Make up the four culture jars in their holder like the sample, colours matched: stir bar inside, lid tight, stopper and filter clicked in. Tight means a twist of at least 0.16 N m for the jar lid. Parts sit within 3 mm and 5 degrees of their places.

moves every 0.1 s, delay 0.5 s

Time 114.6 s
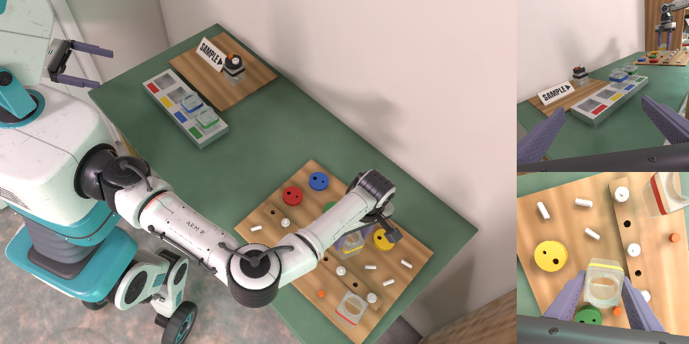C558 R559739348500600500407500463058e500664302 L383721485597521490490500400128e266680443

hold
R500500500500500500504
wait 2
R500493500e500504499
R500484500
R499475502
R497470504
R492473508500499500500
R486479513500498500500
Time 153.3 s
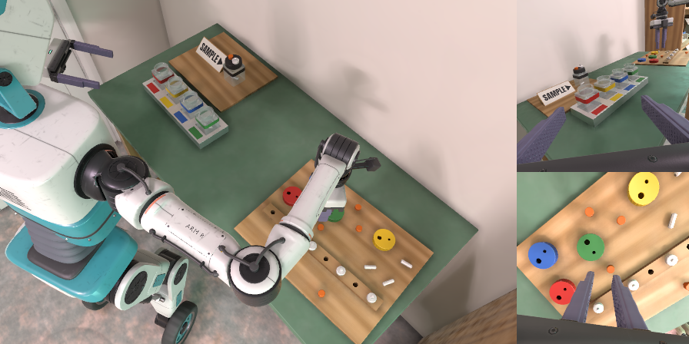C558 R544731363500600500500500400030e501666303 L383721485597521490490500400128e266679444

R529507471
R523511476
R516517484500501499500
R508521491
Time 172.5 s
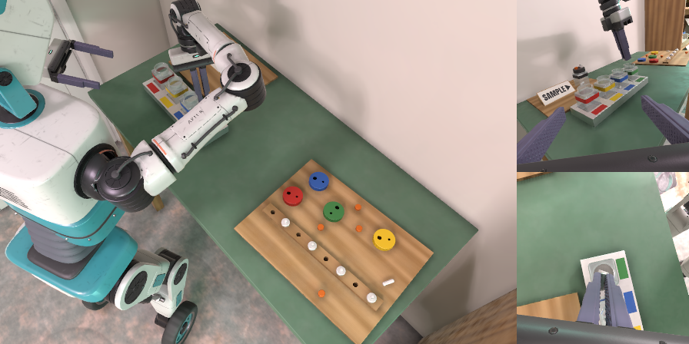C558 R461721451508596474405500468008e492654403 L383721485597521490490500400128e266680443

R483505521
R489508512
R495509506501500500500
R498508502
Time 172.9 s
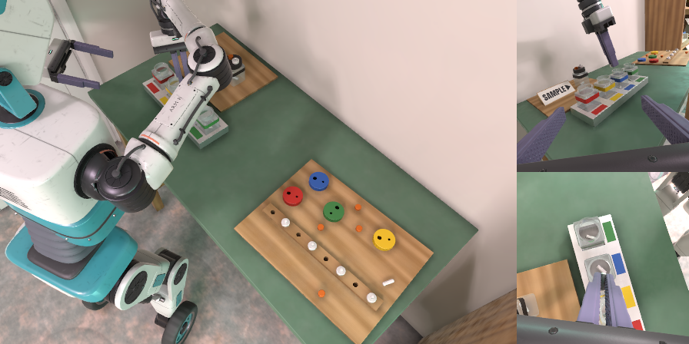C558 R445721468507596474403500474008e473656417 L383721485597521490490500400128e266680443

R500505500501500500500
R501502500
hold
hold
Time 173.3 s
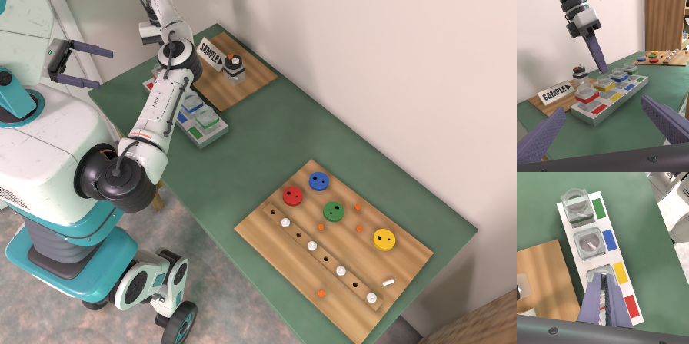C558 R436723477506596474403500477008e457659424 L383721485597521490490500400128e266680443

R500500500500500500509
hold
hold
hold
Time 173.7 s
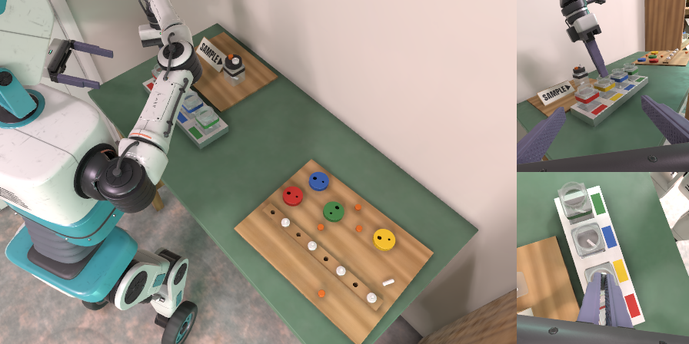C558 R436725477506597475403500477008e458660423 L383721485597521490490500400128e266680443

hold
hold
hold
R501494498500501500504
R503489495500501500506
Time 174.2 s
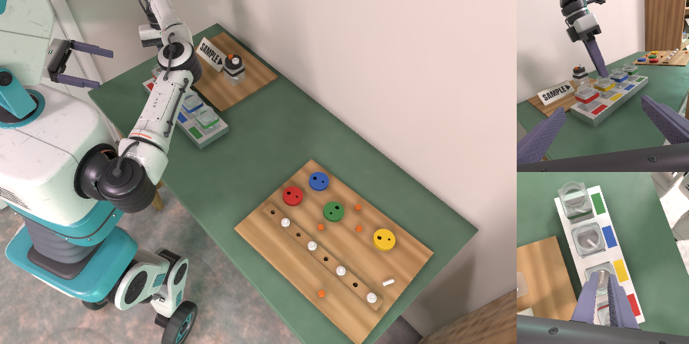C558 R436725477506597475403500477017e458660423 L383721485597521490490500400128e266680443

R508491489500502500500
R514496481500504500507
R520499472500505500500
R524500465499507501500
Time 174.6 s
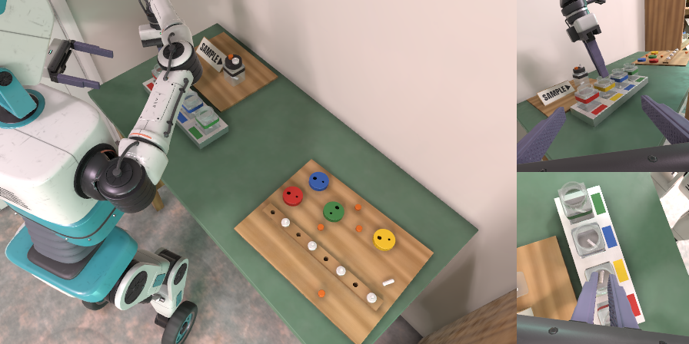C558 R436725477506597475403500477017e458659423 L383721485597521490490500400128e266680443

R527500461499508501500
R530500459499508500500
R531499459499508500500e541495464
R531498459499508500504
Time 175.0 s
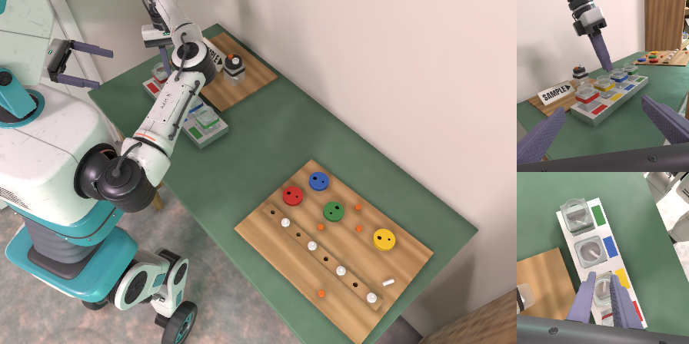C558 R441722471505597475402501481024e466657420 L383721485597521490490500400128e266680443

R531499458499509500500
R531500457499509501500
R531500458499509501500
R531501460500509500500
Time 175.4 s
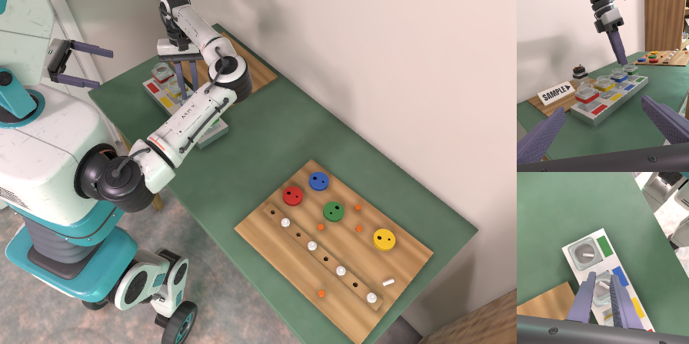C558 R453722454502597475400500492024e487656408 L383721485597521490490500400128e266680443

R532503462500509499500
R533504463500509500500
R534504464501510500500
R534504463501510499504
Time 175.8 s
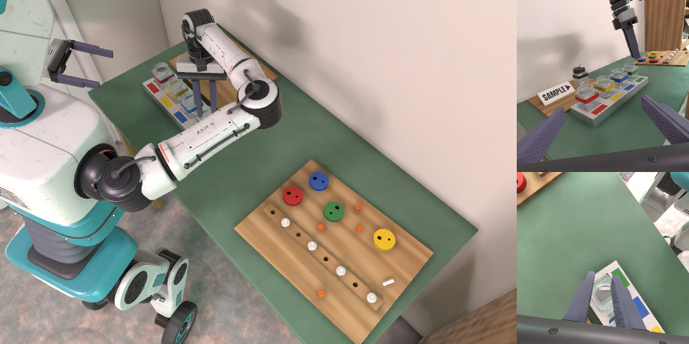C558 R467722436498597475400500506028e503655390 L383721485597521490490500400128e266680443

R535504464501510499500
R537505466501510499500
R538505467502511499497
R538505466502511499500
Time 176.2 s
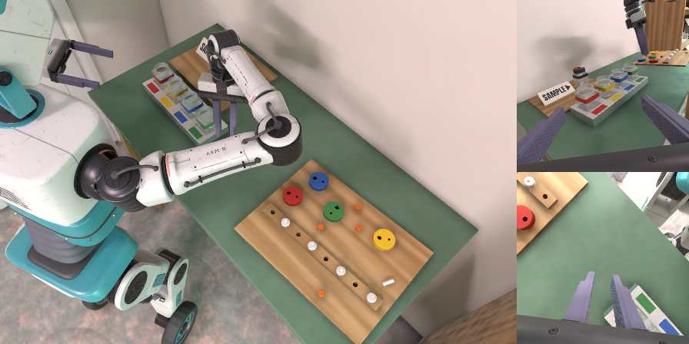C558 R481723419495597477402499520028e513657368 L383721485597521490490500400128e266680443

R537505466502510498500
R537505466501510498500
R536504467501511498500
R535503467502511498500
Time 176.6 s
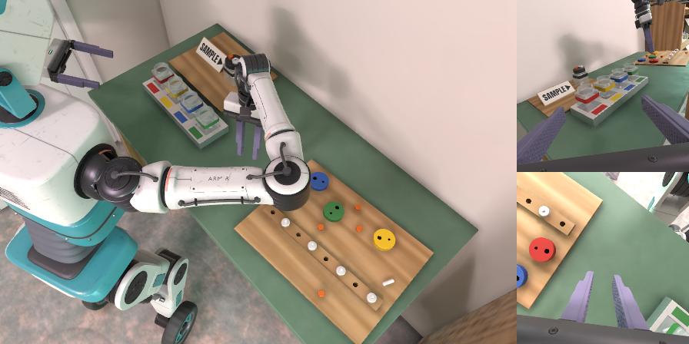C558 R497725404492598481406500535032e516662346 L383721485597521490490500400128e266680443

R534504467502510498500
R535505468502510498500e489509476
R537505469501511498500e489509481
R538504468501511498500e491507485
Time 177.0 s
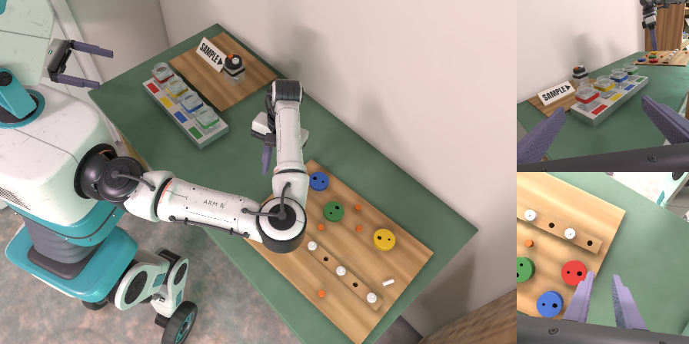C558 R513727389491599486413500550030e513666326 L383721485597521490490500400128e266680443

R539503467502510498500e491506486
R539505464502510498500e492505488
R538506464501511497500e493504490
R536507465501511497500
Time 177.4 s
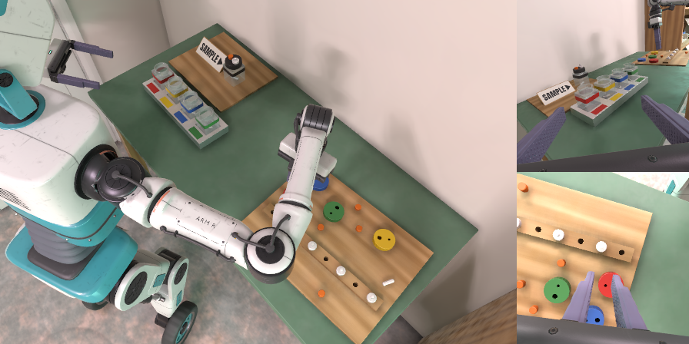C558 R529729375492599490422499563030e507670313 L383721485597521490490500400128e266680443

R534506466501511497500
R534504467501511497500
R535503467501510497500
R537503466501510497500
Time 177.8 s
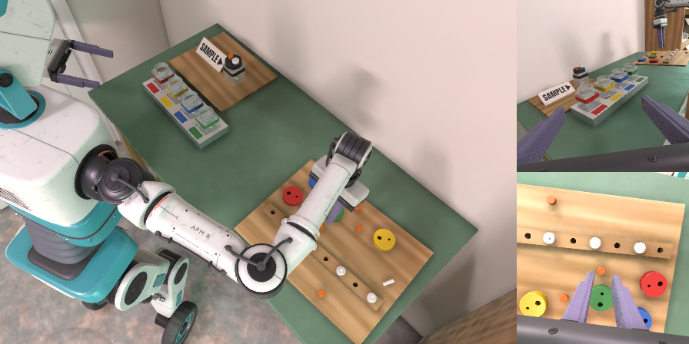C558 R548731358493600495435499576030e503673306 L383721485597521490490500400128e266680443

R537503465500510497500
R535504467500510497500
R530506473500509497500
R524510479500507497500
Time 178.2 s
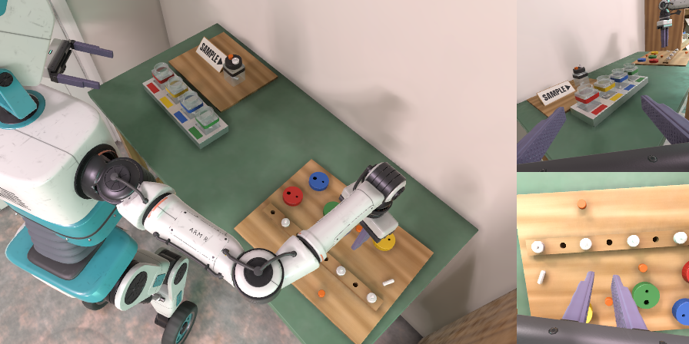C558 R561733345495600498447499585030e502673305 L383721485597521490490500400128e266680443

R517517488
R510521494499502498500
R505518498
R502513499
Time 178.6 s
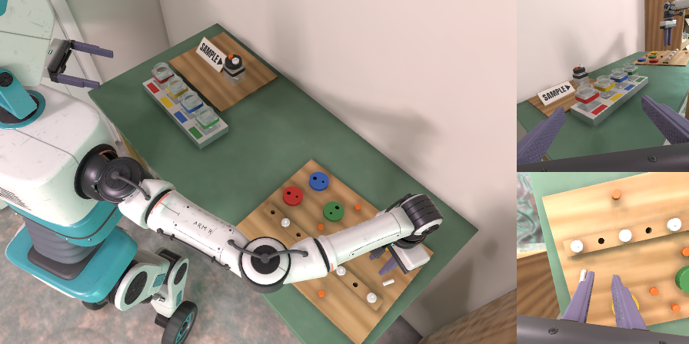C558 R578735329498600500462499592030e506670311 L383721485597521490490500400128e266680443

R501509500
R501507500
R500506500
R500506500
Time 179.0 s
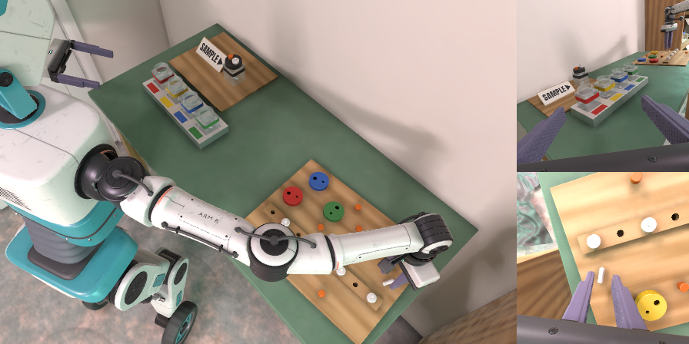C558 R583743325500600500466500594030e508670315 L383721485597521490490500400128e266680443

hold
hold
hold
R500501501
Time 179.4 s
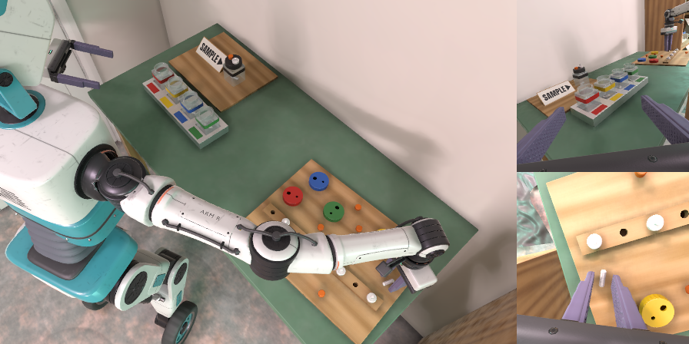C558 R583746325500600500466500594030e509670316 L383721485597521490490500400128e266680443

R500502501500500500496
hold
hold
hold
R500500500500500500496
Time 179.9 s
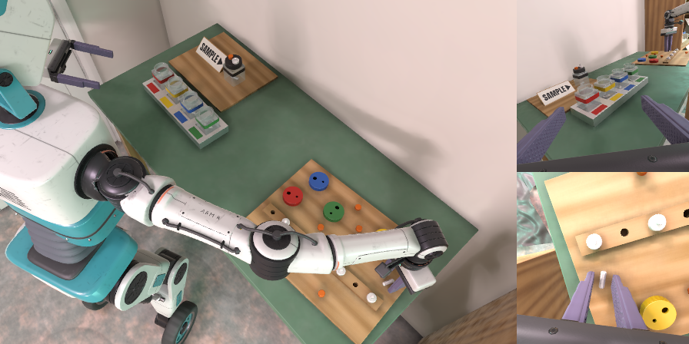C558 R583747325500600500466500594030e509670316 L383721485597521490490500400128e266680443

hold
R500500500500500500496
hold
R500500500500500500496
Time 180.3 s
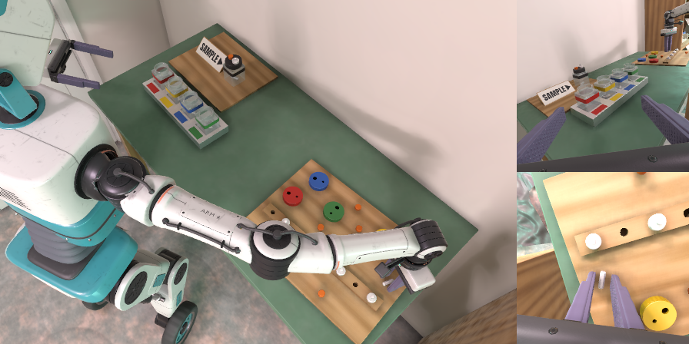C558 R583748325500600500466500594026e509670316 L383721485597521490490500400128e266680443

hold
R500500500500500500496
hold
R500500500500500500497
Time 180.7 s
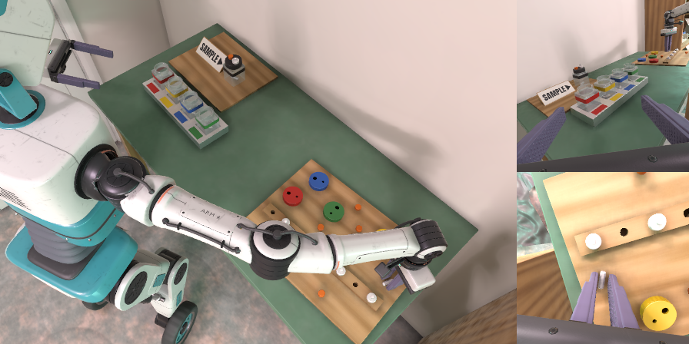C558 R583748325500600500466500594018e509670316 L383721485597521490490500400128e266680443

hold
hold
hold
R500493500
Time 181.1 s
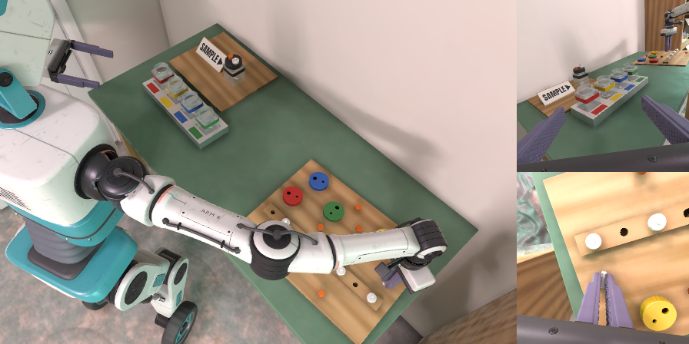C558 R583748325500600500466500594009e509670316 L383721485597521490490500400128e266680443

R499485500
R496479503500499500500
R492477507500497500500
R486481513500494500500
R479488520500492500500
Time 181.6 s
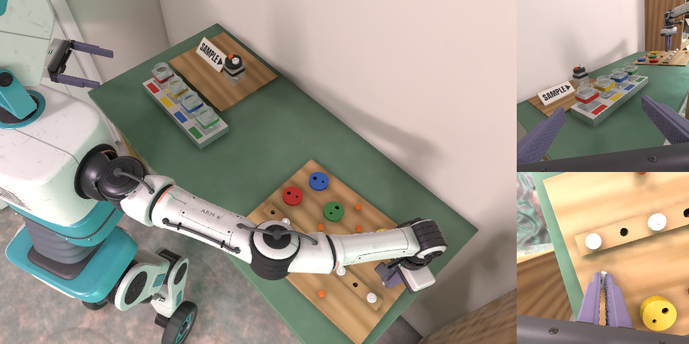C558 R583748325500600500466500594008e509670316 L383721485597521490490500400128e266680443

R472493528500489501500
R467494533500487501500
R464495536501486501500e490505487
R464495537501485501500e493505491
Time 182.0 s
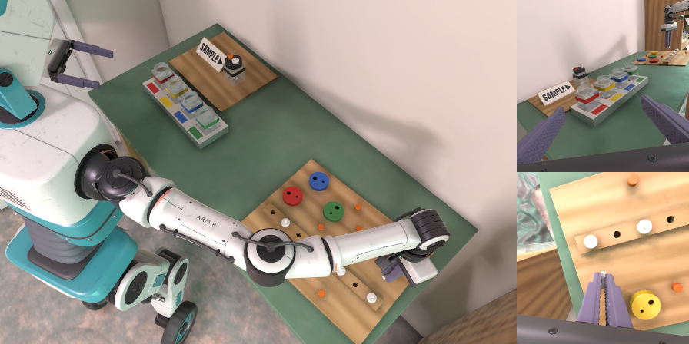C558 R580739327500600500463500593008e507670312 L383721485597521490490500400128e266680443

R464495537501485501500e497503496
R464496536500485502500
R463496537500485502500
R463497539500485501500
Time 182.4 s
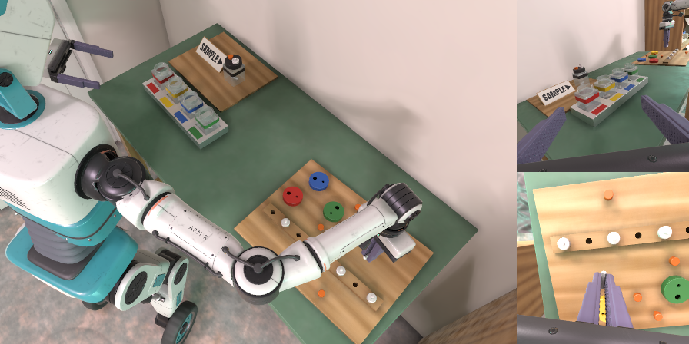C558 R568735340501600499447501585008e502671304 L383721485597521490490500400128e266680443

R464496539501485501500
R465495538501486501500
R465494536500486501500e509500513
R465494534500485501500
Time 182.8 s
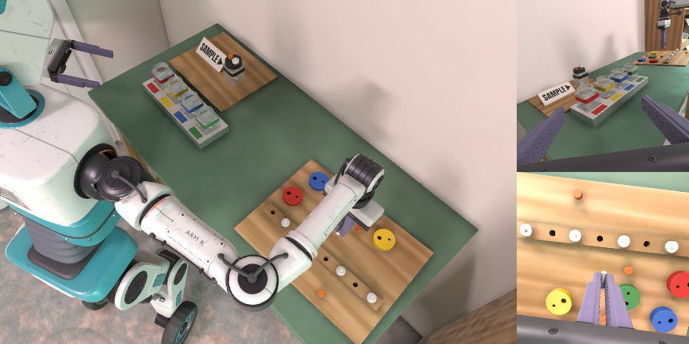C558 R550733358501600499428501569008e500672302 L383721485597521490490500400128e266680443

R465493534501485501500
R464493535500486501500
R463493537500486501500
R463494538500485501500
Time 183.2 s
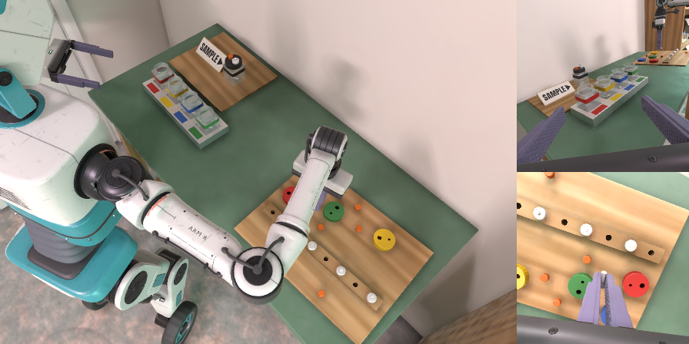C558 R536731372501600500416501554008e502671304 L383721485597521490490500400128e266680443

R463496537501485501500
R463498536501486501500
R464498536500486501500e510491539
R465497537500485500500
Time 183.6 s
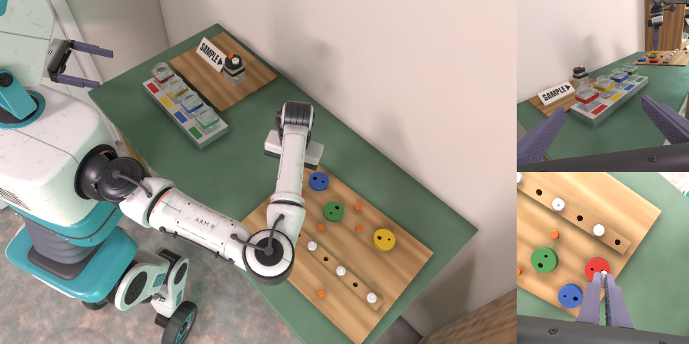C558 R521728387501600499406501534008e507670312 L383721485597521490490500400128e266680443

R465494538501486500500
R464494537501487501500
R466496536500487501500
R467498536500488500500
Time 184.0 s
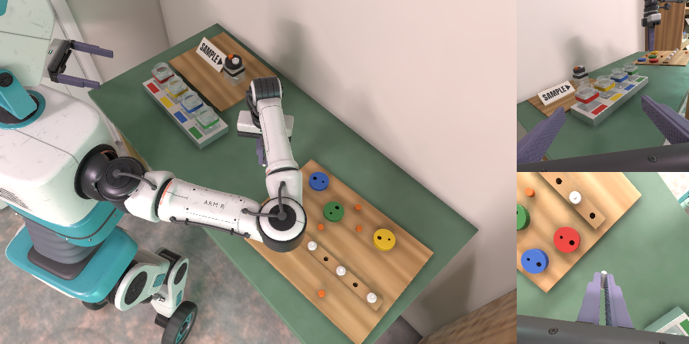C558 R504726403500600500401500512008e513667327 L383721485597521490490500400128e266680443

R466498538501489500500e493491548
R465497539501490501500e490490548
R465497540501491501500
R465500540501492500500
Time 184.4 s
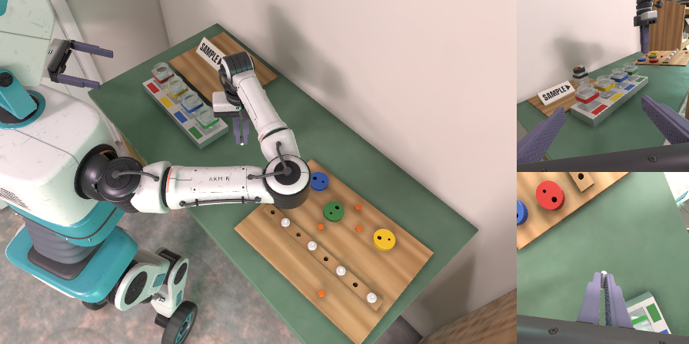C558 R489724419500600500400500491008e516663347 L383721485597521490490500400128e266680443

R466500539501493500500
R468499539501494500500
R468498540501494500500
R466498540501494500500
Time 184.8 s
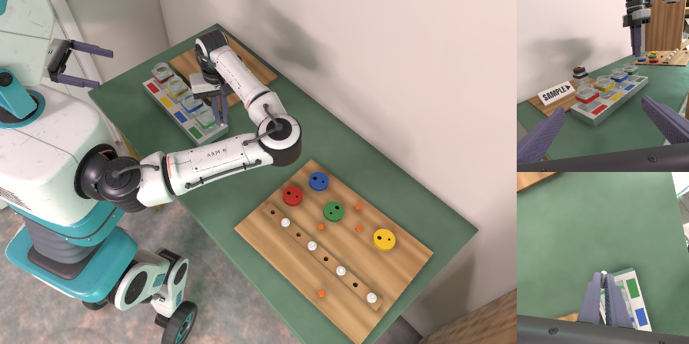C558 R473723436500600499403500475008e513659369 L383721485597521490490500400128e266680443

R466499539501494500500
R467500538501494500500
R467501538501494500500
R467501539501494500500
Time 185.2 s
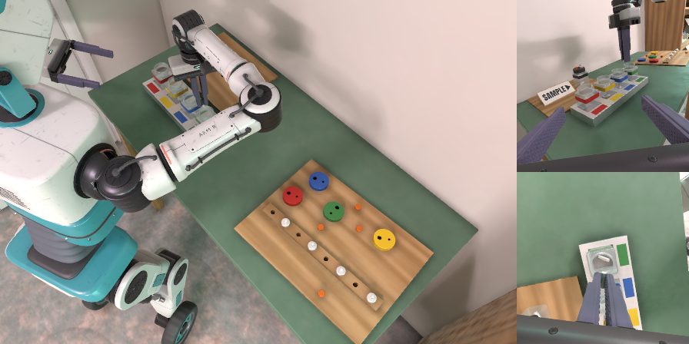C558 R459723453500600499406500465008e504658390 L383721485597521490490500400128e266680443

R467501539501494500500
R468501539501494500500
R472501534501495500500
R478501528501496500500
